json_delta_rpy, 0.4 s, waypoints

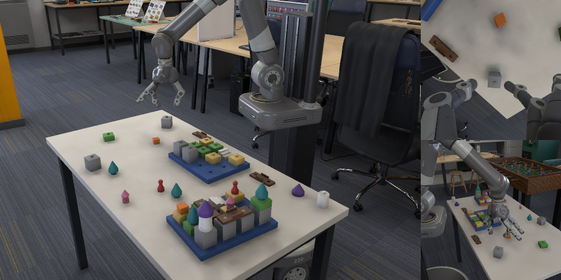R 471 -170 132, 0 0 -100, 89 -46 0, 57, tips 0 -41 176, 30 124 157, 0 39 178, -30 123 158. Base. Camera 854 1399 684, -32 -85 -42, -94 35 0

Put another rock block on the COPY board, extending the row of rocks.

{"arm": {"position": {"x": 0.2, "y": -36.1, "z": -23.4}, "rotation": {"roll": -0.4, "pitch": -0.3, "yaw": -1.9}, "thumb": {"thumb_x": 0.0, "thumb_y": -0.5, "thumb_z": 0.0}, "index": {"index_x": 0.0, "index_y": -0.6, "index_z": 0.5}, "middle": {"middle_x": 0.0, "middle_y": 0.2, "middle_z": 0.0}, "ring": {"ring_x": 0.0, "ring_y": 2.4, "ring_z": -1.8}}, "base": {"forward": 0.2, "left": 0.0, "turn_left": 0.0}}
